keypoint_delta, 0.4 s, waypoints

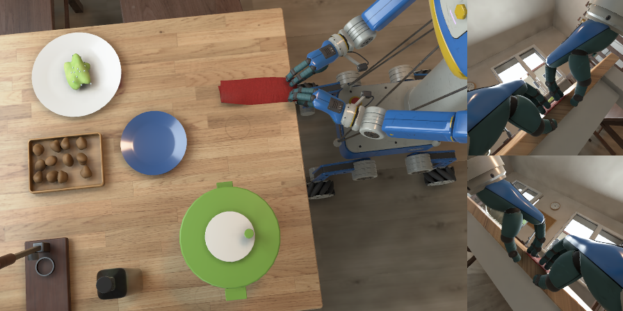R 174 1411 517, -65 64 -40, -54 -77 -34, 23, tips 15 29 124, 21 67 126, 4 67 126. L 177 1412 463, -73 64 24, 61 77 -20, 24, tips 15 -29 124, 21 -69 126, 4 -66 125. Base. Camera 2160, 0 98 21, 100 0 0

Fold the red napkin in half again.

R502496499494491495509513505t500506500i500491500m500491500 L503496502492492502507510497t500494500i500504500m500509500 B500500500
